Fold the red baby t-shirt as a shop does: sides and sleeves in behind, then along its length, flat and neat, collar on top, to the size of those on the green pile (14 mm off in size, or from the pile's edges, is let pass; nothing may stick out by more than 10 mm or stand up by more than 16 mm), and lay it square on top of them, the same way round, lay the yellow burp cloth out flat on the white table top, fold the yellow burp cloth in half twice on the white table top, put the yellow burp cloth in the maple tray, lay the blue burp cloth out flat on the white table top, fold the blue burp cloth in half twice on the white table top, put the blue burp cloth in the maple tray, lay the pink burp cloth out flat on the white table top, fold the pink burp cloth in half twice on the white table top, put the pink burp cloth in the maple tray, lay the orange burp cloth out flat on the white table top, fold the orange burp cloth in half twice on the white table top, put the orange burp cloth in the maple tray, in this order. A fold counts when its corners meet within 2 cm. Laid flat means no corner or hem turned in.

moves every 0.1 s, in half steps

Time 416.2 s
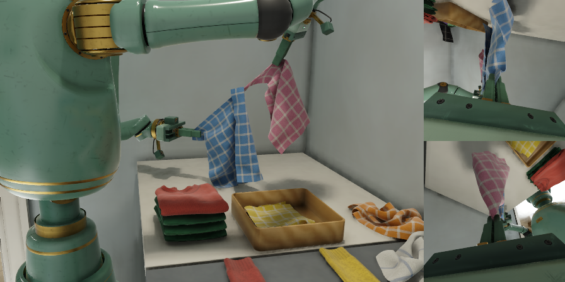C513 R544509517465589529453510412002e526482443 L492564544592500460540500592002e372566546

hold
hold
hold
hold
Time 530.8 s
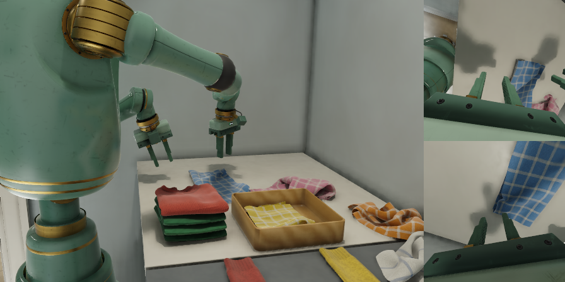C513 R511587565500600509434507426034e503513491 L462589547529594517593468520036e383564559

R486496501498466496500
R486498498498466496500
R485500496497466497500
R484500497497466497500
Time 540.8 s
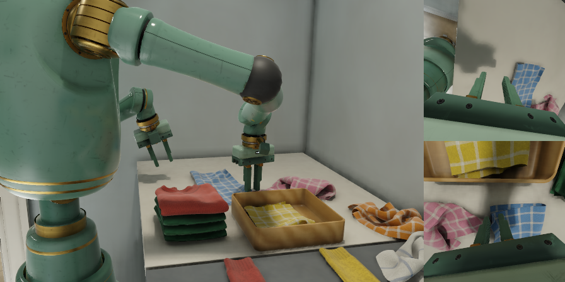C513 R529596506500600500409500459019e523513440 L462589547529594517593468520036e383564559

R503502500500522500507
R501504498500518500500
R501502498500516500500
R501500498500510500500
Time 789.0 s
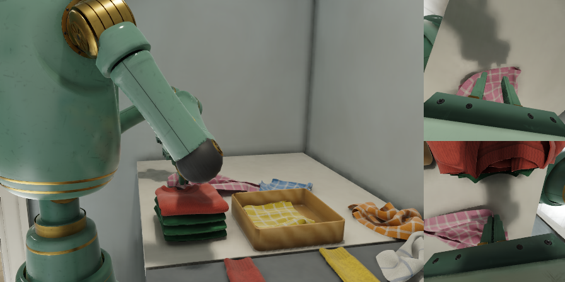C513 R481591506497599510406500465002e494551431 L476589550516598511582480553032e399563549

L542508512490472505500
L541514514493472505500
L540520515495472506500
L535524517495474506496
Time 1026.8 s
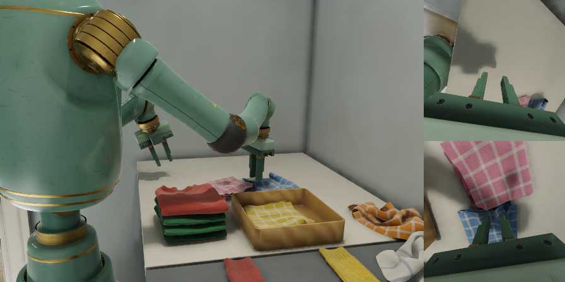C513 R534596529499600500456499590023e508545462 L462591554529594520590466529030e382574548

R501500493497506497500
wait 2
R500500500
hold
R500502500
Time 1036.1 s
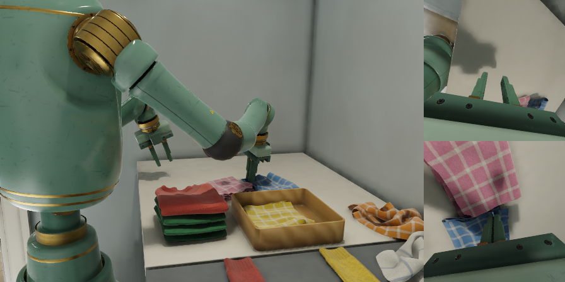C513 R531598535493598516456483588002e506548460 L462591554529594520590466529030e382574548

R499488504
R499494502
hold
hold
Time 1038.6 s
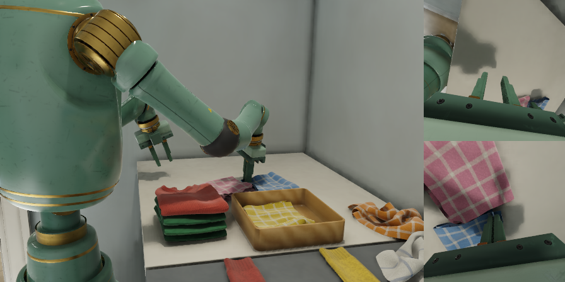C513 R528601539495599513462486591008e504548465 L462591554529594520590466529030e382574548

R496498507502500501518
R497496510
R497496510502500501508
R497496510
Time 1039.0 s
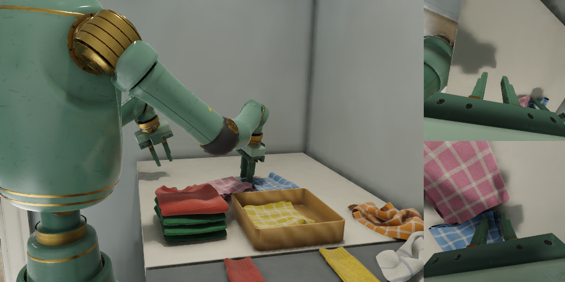C513 R528600541494599514462485591028e504547466 L462591554529594520590466529030e382574548

R497496510
hold
hold
hold
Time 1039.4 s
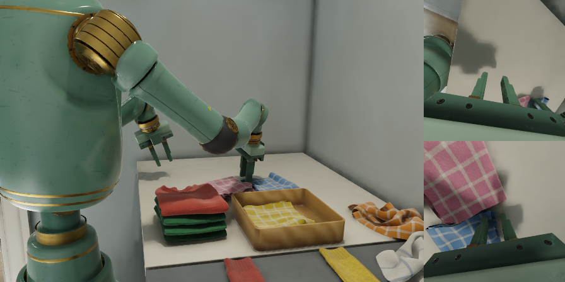C513 R528600542494599514462485591028e504547468 L462591554529594520590466529030e382574548

R498500499497500497500
R498502499491500495500
R498502499485500493500
R498502499482500493500
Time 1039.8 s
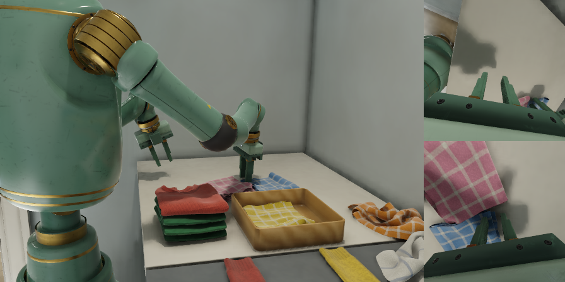C513 R527601542497600508461492592028e503546470 L462591554529594520590466529030e382574548

R498502499482500493500
R498502499484500491500
R498502499490500494500
R498502499
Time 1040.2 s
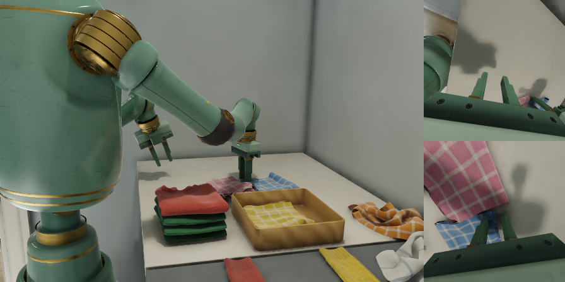C513 R527601542502600496461504592028e502544476 L462591554529594520590466529030e382574548

R498504499498500499500
R498504499
R500504500
R500504500
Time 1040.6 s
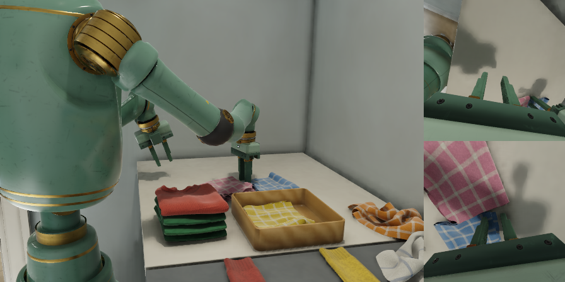C513 R527602542502600496461505592028e502544476 L462591554529594520590466529030e382574548

R500504500
R500500500
R498498499
hold
hold
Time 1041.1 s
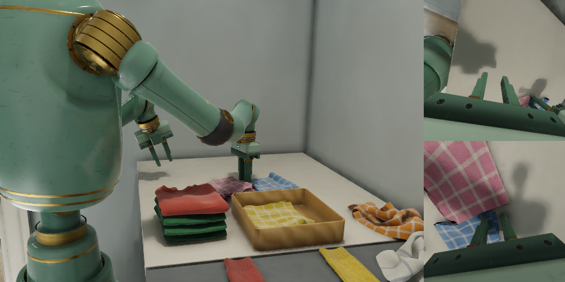C513 R527602542502600496461505592028e502544476 L462591554529594520590466529030e382574548

hold
hold
R500500497500500500496
R501498496500500500491
R502498494
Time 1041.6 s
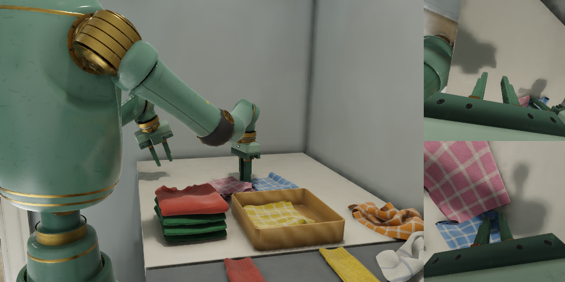C513 R527602541503600496461505592019e502544475 L462591554529594520590466529030e382574548

R502500494500500500495
R501500496
R501498496500500500496
R501500496
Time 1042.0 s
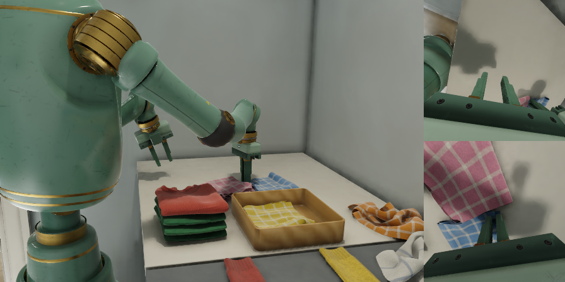C513 R528602540502600495461505592010e502544474 L462591554529594520590466529030e382574548

R501500496500500500497
R501500496
R501500496500500500504
R503500497
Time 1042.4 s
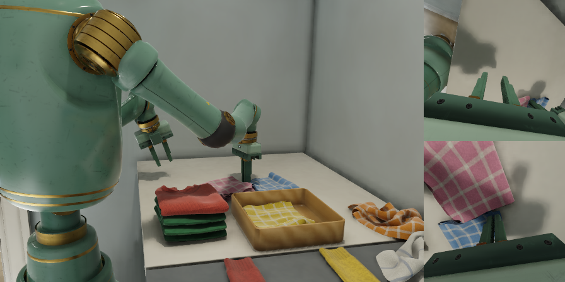C513 R528602539502600496461505592004e503545474 L462591554529594520590466529030e382574548

hold
hold
R498500499500500500495
hold
hold
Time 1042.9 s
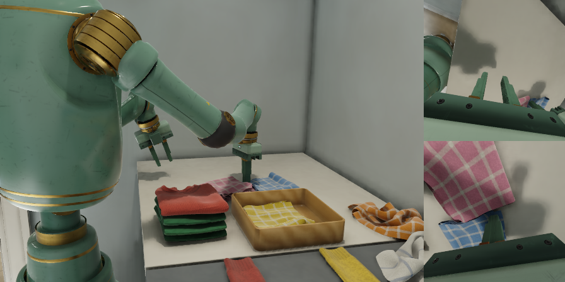C513 R528602539502600496461505592000e503545473 L462591554529594520590466529030e382574548

hold
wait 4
R501488496
R502476494
R502472494
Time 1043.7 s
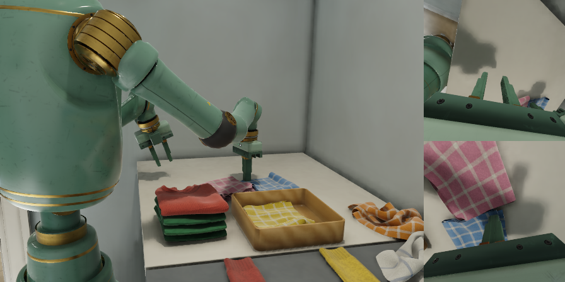C513 R528600539502600496461505592000e503545473 L462591554529594520590466529030e382574548

R502474494
R501484496
hold
hold
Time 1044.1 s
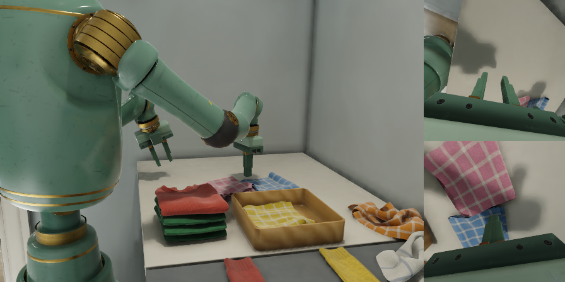C513 R529596538502600496461505592000e504544471 L462591554529594520590466529030e382574548

R497500503497500500514
R496502507496500499523
R497504510494500498500
R495504512494500498510
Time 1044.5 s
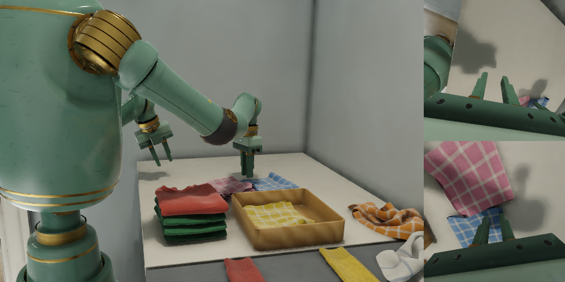C513 R529597539503600493461507592023e504543475 L462591554529594520590466529030e382574548

R497502510494500498500
R496502507496500499500
R497502503
R499500502
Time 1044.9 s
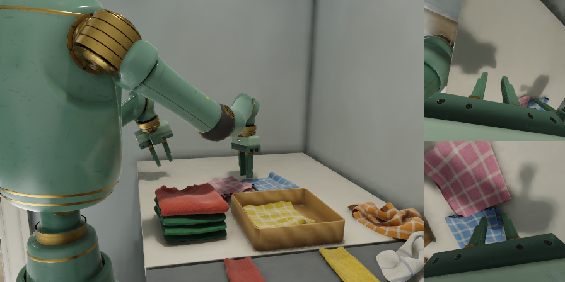C513 R528598541504599489462511592033e502542478 L462591554529594520590466529030e382574548

hold
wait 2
R500502500
R499506502
R497508500
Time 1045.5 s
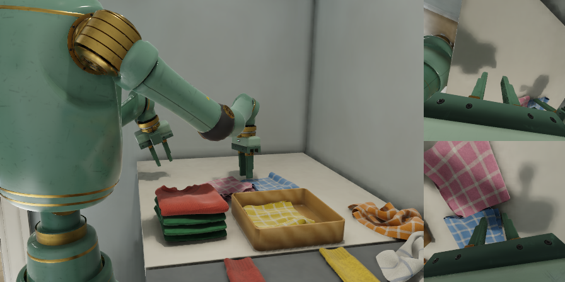C513 R528598541504599489462511592033e502542478 L462591554529594520590466529030e382574548

R498508499500500497500
R500508500
R500508500
R500508500
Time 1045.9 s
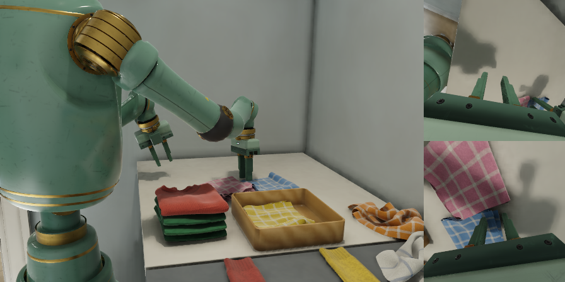C513 R528600541505599489462512592033e502542479 L462591554529594520590466529030e382574548

R498508499
R498506499
R501506498
R500508500
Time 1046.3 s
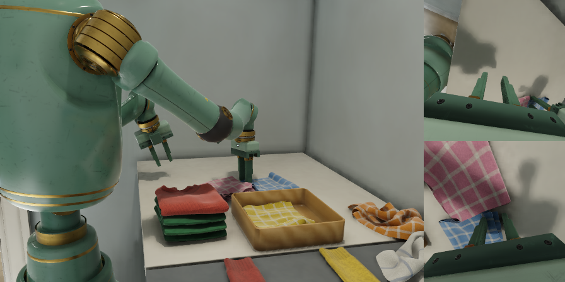C513 R528602541505599489462512592033e501543479 L462591554529594520590466529030e382574548

R498508499
R500500500
hold
hold
R498500499
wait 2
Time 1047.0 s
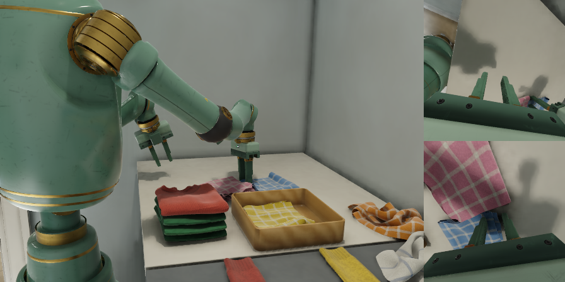C513 R528602541505599489462512592033e501543479 L462591554529594520590466529030e382574548

R500500500500500500495
R500500497
R501500496502500501494
R502500494
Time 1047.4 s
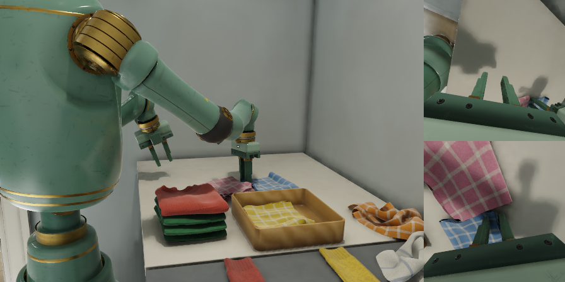C513 R528602540504599490462511592022e501543478 L462591554529594520590466529030e382574548

R501500493500500500495
R501500493
R500500494
R501500496
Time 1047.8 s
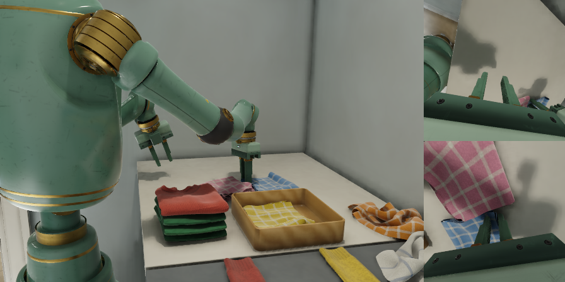C513 R528602539505599490462511592017e502543477 L462591554529594520590466529030e382574548

hold
hold
hold
R500500497500500500495
R501500496500500500492
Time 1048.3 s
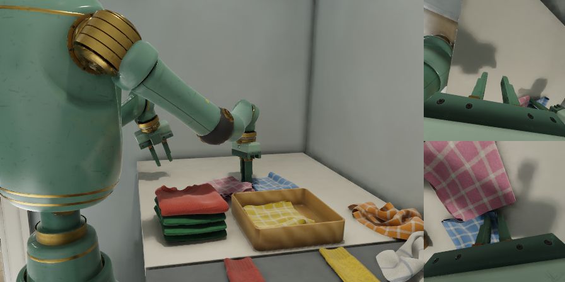C513 R528602539505599490462511592008e502543477 L462591554529594520590466529030e382574548

R501500496
R501500496500500500497
R501500496
R503498497500500500504
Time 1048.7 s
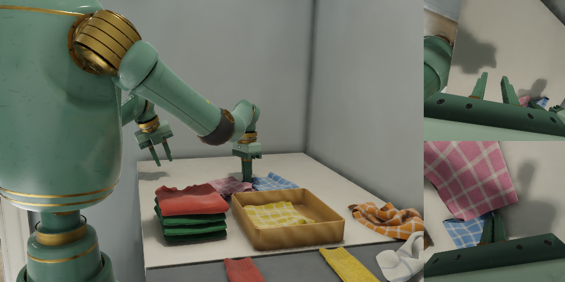C513 R529602538505599489462511592003e502544476 L462591554529594520590466529030e382574548

hold
R501500498
R498500499500500500495
hold
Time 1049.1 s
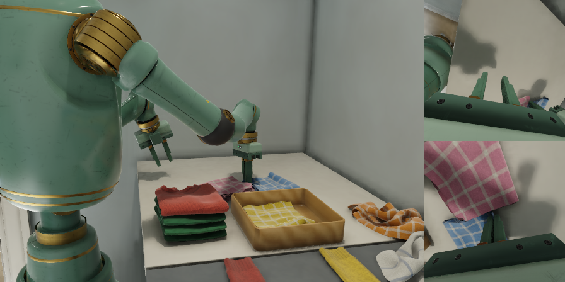C513 R529602538504599489462512592003e502544475 L462591554529594520590466529030e382574548

hold
hold
R500498500
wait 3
R501488496506500502500
R504476493512500505500
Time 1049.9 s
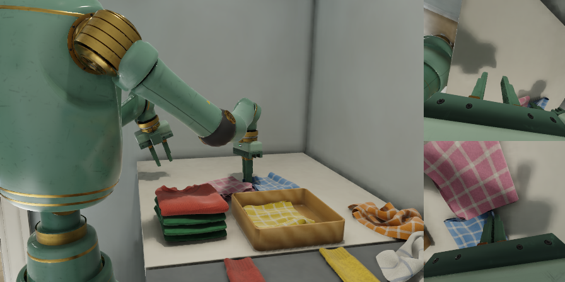C513 R529600537503600493462508592003e503544474 L462591554529594519590466529030e382574548

R505472488513500506500
R503474490513500506500
R502484494
hold
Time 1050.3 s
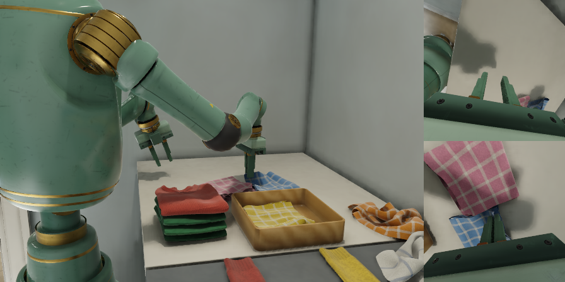C513 R530596536500600500461500592003e505545468 L462591554529594520590466529030e382574548

hold
hold
R502482491504500501500
R507466482510500503500
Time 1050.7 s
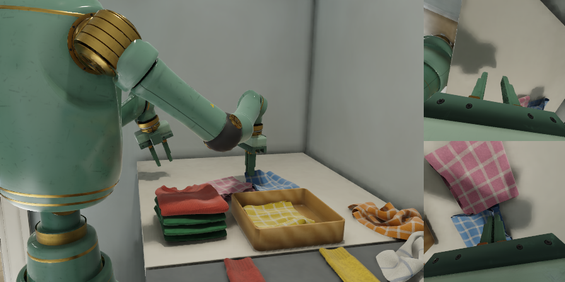C513 R530593535500600502461498592003e506545466 L462591554529594519590466529030e382574548

R509464474512500505500
R510468472510500506500
R510480472500500503500
R509494474490500497500
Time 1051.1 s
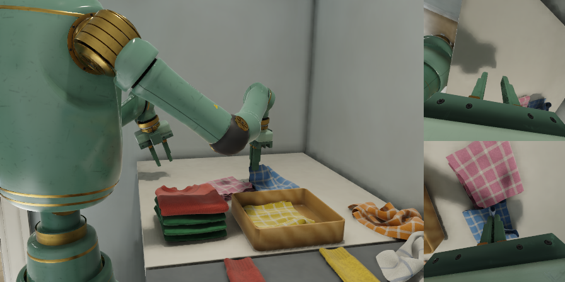C513 R533588529498600507461493592003e509545458 L462591554529594520590466529030e382574548

R508500475482502493500
R508502478481500492500
R507502482485500493500
R503504487488500495500
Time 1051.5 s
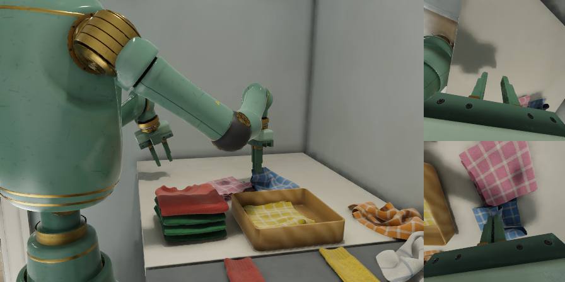C513 R534588525503600495462506592003e510543459 L462591554529594520590466529030e382574548

R502502491493500496500
hold
hold
hold
R497492503503500503500
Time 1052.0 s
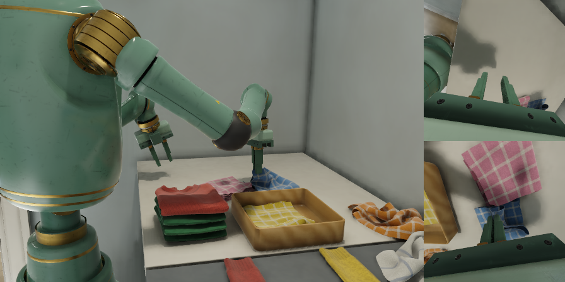C513 R535589523504600491462510592003e510543460 L462591554529594520590466529030e382574548

R496488507509500505500
R495488512510500506500
R493492515513500506500
R490498518515500507500
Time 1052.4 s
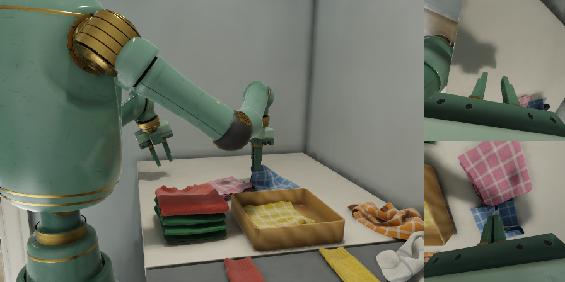C513 R534587526500600499462501592003e511543459 L462591554529594520590466529030e382574548

R489506519513500506500
R487522525513500506500
R484536528512500505500
R486540522510500503500
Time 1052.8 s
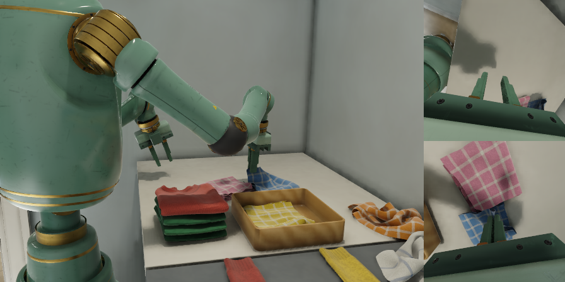C513 R531591531495600509462490592003e508546460 L462591554529594520590466529030e382574548

R493538515509500502500
R496534507
R500528503504500501500
R499516502
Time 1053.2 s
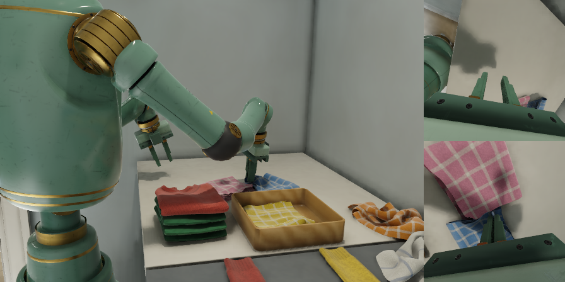C513 R530599534494599513462486591003e505549460 L462591554529594520590466529030e382574548

hold
hold
hold
R499498504500500500514
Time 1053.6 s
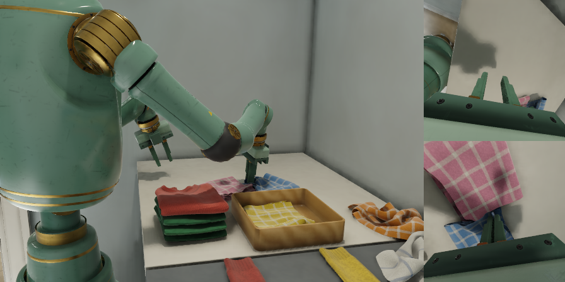C513 R530600534494599513462485591003e505549460 L462591554529594520590466529030e382574548

R496494507500500500518
R494494513
R493498518501498498500
R493500518
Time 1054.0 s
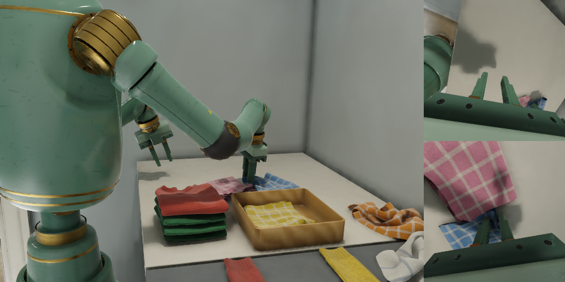C513 R529599537494599514461485591021e504549462 L462591554529594520590466529030e382574548

R494500516
R495494512
R496488505500500500496
R497482500
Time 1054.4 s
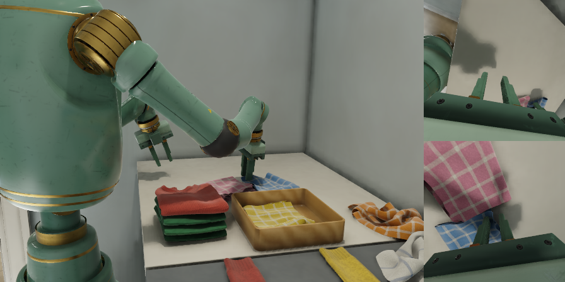C513 R528597539494599514461485591017e504548464 L462591554529594520590466529030e382574548

R500480500
R500488500
hold
hold
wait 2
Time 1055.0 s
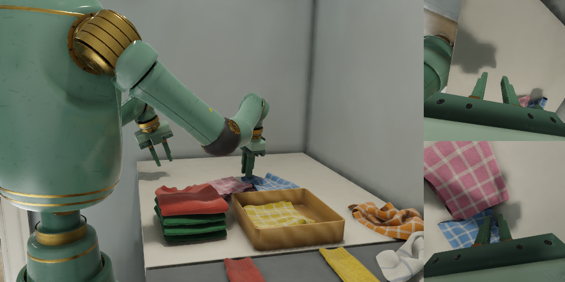C513 R528595539494599514461485591017e505547464 L462591554529594520590466529030e382574548

R488480492495496493511
R477464481488490487526
R465464467483486486500
R457474455483484486513
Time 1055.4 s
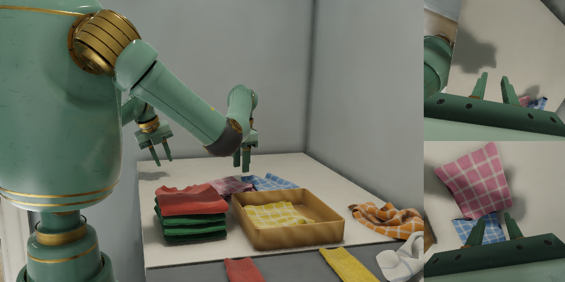C513 R522589534503600505453497588055e506547462 L462591554529594519590466529030e382574548

R450488445489482491500e501514459
R446498436494482498509e498518443
R445506438497486500500e499516442
R449508446497488500500e497512451
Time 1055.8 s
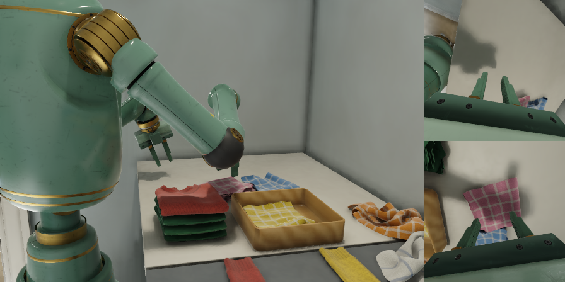C513 R511589521506600502443501582065e506550451 L462591554529594520590466529030e382574548

R467506467
hold
hold
hold
